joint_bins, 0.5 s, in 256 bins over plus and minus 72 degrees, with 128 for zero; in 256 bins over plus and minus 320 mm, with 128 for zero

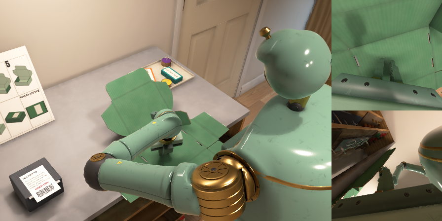R joints -17 59 -40 108 -19 49 -152, 233 -159 11, 36 93 -1, -90 35 27, 0. L joints 71 24 -93 107 79 -86 84, 415 19 18, 19 -20 -96, -48 -88 9, 16. Torso joints 362. Base. Camera -131 626 954, 50 -55 -67, -68 -73 8

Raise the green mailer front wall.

146 93 115 108 124 120 133 0 128 128 128 128 128 128 128 38 128 128 128 128
